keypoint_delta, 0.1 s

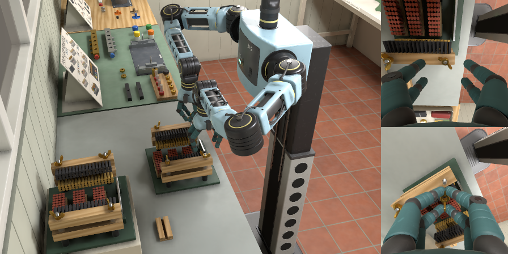R -14 935 1355, 0 100 0, 96 0 -29, 0, tips 19 -6 130, 19 8 131, -19 7 131, -19 -7 131. L 42 922 1162, -1 100 0, 97 1 24, 64, tips 19 40 131, 19 -40 131, -19 -40 131, -19 39 131. Base. Camera 1115, -1 59 81, 100 1 0

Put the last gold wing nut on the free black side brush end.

R500500500496500501504500498t500519489i500468478m500470478r500531478 L502495499484500540516501463t500500500i500499500m500500500r500501499 B500500500
